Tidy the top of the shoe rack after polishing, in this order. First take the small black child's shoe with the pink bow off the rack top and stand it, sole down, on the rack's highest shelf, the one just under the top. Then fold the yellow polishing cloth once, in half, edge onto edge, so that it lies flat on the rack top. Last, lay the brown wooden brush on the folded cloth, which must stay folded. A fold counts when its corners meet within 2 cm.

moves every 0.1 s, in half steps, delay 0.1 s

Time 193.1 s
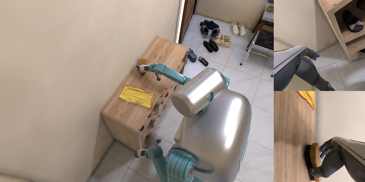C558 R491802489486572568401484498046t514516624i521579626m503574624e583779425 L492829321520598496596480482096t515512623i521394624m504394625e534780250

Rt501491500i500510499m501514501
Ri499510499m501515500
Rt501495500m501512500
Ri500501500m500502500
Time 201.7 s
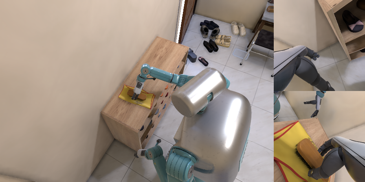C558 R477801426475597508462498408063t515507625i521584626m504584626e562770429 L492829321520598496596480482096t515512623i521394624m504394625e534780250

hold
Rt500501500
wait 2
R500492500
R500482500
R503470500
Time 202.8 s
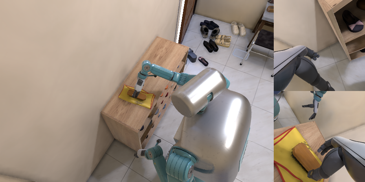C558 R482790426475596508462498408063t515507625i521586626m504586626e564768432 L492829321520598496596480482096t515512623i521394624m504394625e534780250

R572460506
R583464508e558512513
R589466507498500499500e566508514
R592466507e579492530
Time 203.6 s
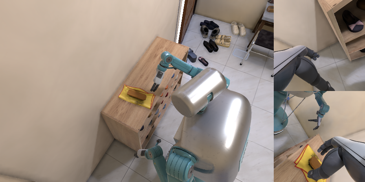C558 R515775429475596508461498408063t515507625i521586626m504586626e593766442 L492829321520598496596480482096t515512623i521394624m504394625e534780250

R532488502
R514494501
hold
hold
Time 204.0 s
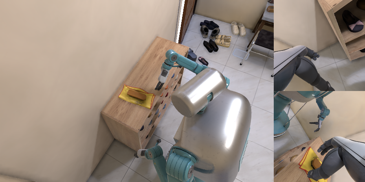C558 R520774429475597508461498408063t515507625i521586626m504586626e597764443 L492829321520598496596480482096t515512623i521394624m504394625e534780250

hold
hold
R500500500
hold
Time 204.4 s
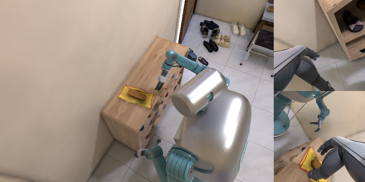C558 R520774429475597508461498408063t515507625i521586626m504586626e597764443 L492829321520598496596480482096t515512623i521394624m504394625e534780250

hold
hold
hold
hold
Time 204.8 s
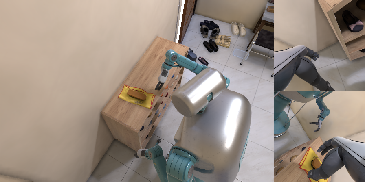C558 R520774429475597508461498408063t515507625i521586626m504586626e597764443 L492829321520598496596480482096t515512623i521394624m504394625e534780250

done
